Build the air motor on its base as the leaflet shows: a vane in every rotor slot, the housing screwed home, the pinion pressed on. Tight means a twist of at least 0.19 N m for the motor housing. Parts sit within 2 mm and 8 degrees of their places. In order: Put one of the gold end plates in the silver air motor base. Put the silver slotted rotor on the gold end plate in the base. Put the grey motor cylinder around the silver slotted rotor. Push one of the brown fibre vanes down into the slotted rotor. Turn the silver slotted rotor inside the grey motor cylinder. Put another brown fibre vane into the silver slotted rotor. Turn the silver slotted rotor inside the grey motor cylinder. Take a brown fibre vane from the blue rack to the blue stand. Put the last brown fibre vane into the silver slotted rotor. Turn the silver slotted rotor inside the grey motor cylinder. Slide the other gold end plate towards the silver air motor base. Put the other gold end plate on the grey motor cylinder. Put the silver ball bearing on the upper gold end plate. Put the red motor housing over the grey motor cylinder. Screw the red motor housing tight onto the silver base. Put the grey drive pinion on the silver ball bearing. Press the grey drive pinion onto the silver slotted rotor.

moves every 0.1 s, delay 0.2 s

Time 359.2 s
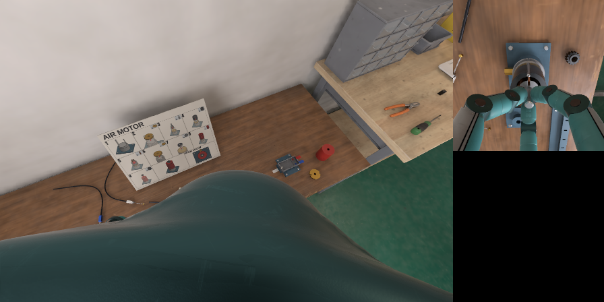C564 R419686257500600500490500400007t500490653i510506654m489506653e482641244

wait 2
R500500500500498500500t500501500i499500498m503499498
R500500500500495500500i500500498m503498497
R500501500500491500500
R500500500500489500500t500503500i497499498m505497497
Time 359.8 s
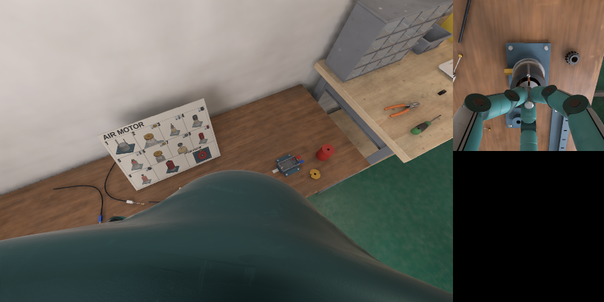C564 R419686257500600500491500400006t500489652i510506654m490506653e482641244

R500500500500486500500i495497497m506497497
R500500500500485500500t500504499i493496498m506496498
R500500500500484500500
R501500500500483500500
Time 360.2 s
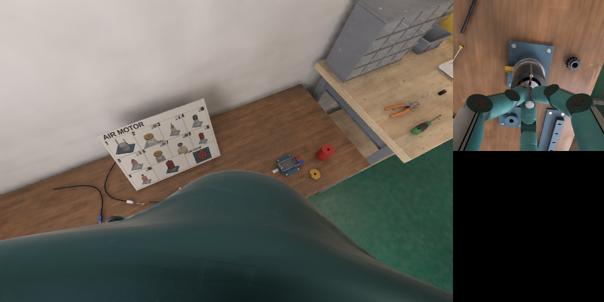C564 R419687257500600500506500400007t500489654i511506653m490506652e484642244

R501501500500482500500t500501498i497498499m501499500
R500501500500482500500t500501497i495497498m501499499
R500501500500483501500t500500497i494497497
R499500500500483501500t500503497i493496496m503498498
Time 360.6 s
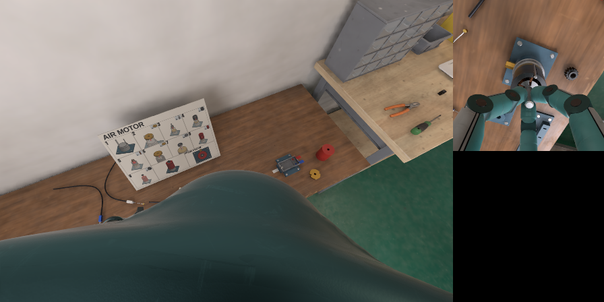C564 R419687257501600500530500405007t500489654i510506654m490506653e488642244

R500500500500483500500t500505497m505497497
R500500500500483500500t500507498i494496496
R500500500500483500500
R499500500500483501500
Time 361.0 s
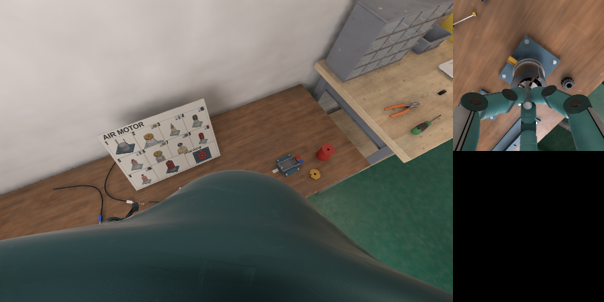C564 R419687256501600500553500415006t500488652i509505653m490506653e492643245

R500500499499483501500t500502501i499500500m502499500
R500500499499483500500t500503501
R500500500500483500500t500505501i498499500m504498499
R500500500500483500500t500506499i496498499m505497498
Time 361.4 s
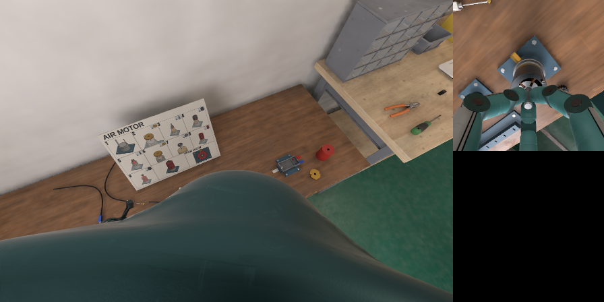C564 R419687256500600500572500430007t500488653i510506653m490506653e496644245

R500501500500483500500t500506497i494497498m506497497
R500501500500485500500t500504496i492496496
R500500500500487500500
R500500500500489500500
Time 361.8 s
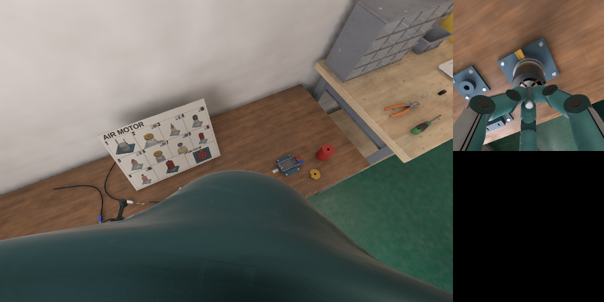C564 R419687256500600500586500450006t500490654i511506654m490506654e498644246

R500500500500492500500t500501499i498499499m501499499
R500500500500495500500i497498498m502499498
R500500500500497500500t500503498
Rt500504497i496498497m503498497
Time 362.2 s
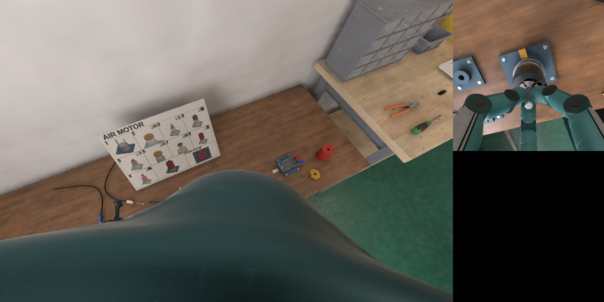C564 R419687256501600500593499464007t500489653i510506654m490506653e499644246

Rt500505497m504498497
Rt500506497i495497496m505497497
hold
R500499500500503501500
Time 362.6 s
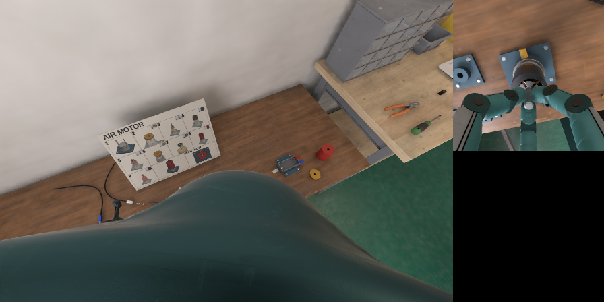C564 R419687256501600500594499467007t500489652i510506653m490506652e499644246

R500499500500506501500
R501499500500508500500
R501499501500508500500
R500500501500508500500
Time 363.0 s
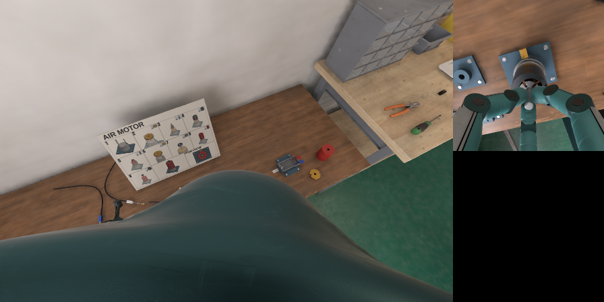C564 R419687256500600500593500463006t500489652i510506652m490506652e499644246

R500500501500507500500
R501499501500506500500
hold
R501499500500502500500
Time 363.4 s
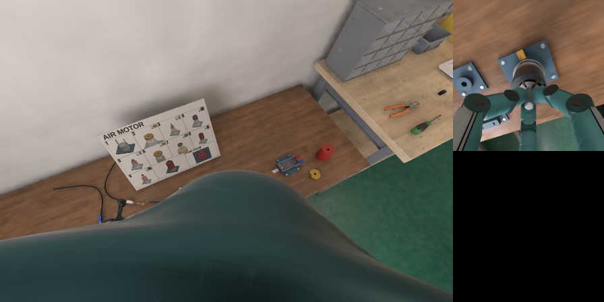C564 R419687257500600500588500453006t500489652i510506652m490506652e499644246

hold
hold
hold
Rt500494499i505503500m495503500
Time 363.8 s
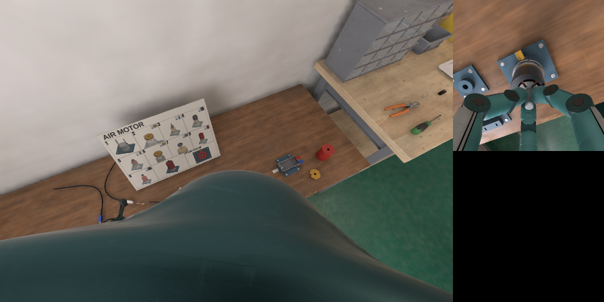C564 R419687257500600500586500449006t500490652i510506652m490506652e499644246

hold
Rt500494499
Rt500495500i504502500m496502500
Rt500498501i501501500m498501500
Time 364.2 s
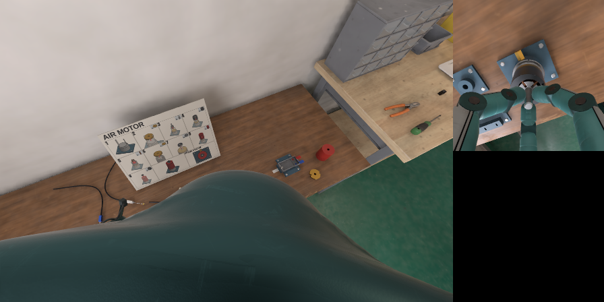C564 R419687257500600500586500450013t500486651i513508652m487507652e499644246

hold
Rt500501501
hold
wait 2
R500500500500504500500
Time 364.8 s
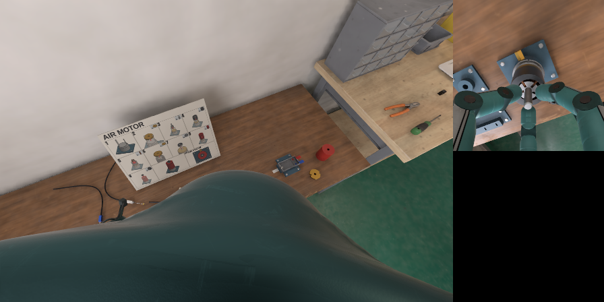C564 R419687257500600500586500450020t500482652i516509652m484509652e499644246

R499500499500510500500
R499499499500515500500
R499499500500518500500
R500500500500520500500
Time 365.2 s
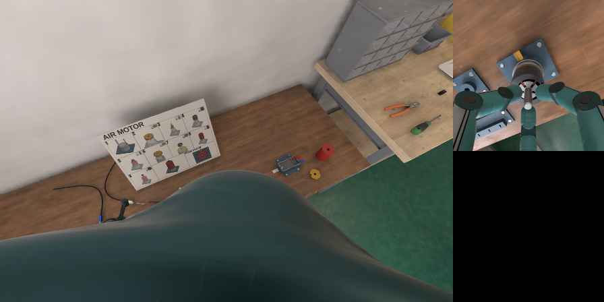C564 R419687257500600500581500442020t500483652i516509652m484509652e498644246

R501501500500521500500
R500500500500521500500
R499499500500520499500
R500499500500520499500
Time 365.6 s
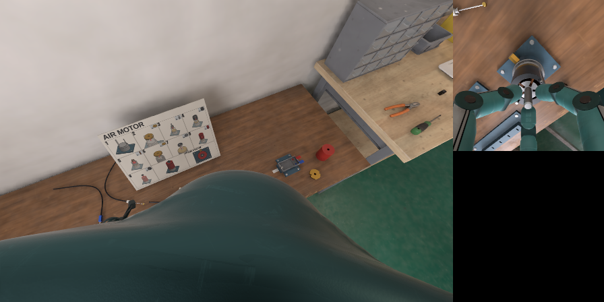C564 R419687257500600500562500421020t500483652i516509652m484509652e495644245

R500500500500521500500
R500500500500521500500
R500500500500520500500
R500500500500520499500
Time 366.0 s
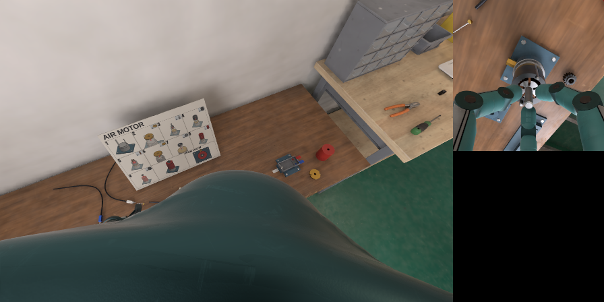C564 R419687257500600500536500407020t500483652i516509652m484509652e491643245

R500501500500519499500
R500500500500518500500
R500500500500517500500
R500499500500513500500
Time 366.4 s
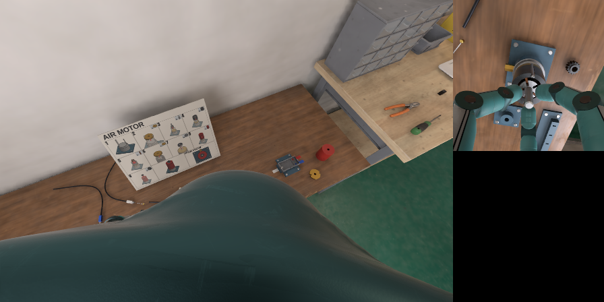C564 R419687257500600500509500400020t500483652i516509652m484509652e485642244

R500500500500509500500
R501500500500505499500
hold
R500500500500500500500
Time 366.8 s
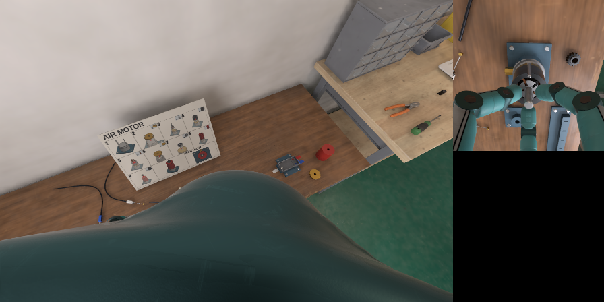C564 R419687257499600500492500400020t500483652i516509652m484509652e483641244

hold
Rt500507500i495497500m505497500
hold
hold
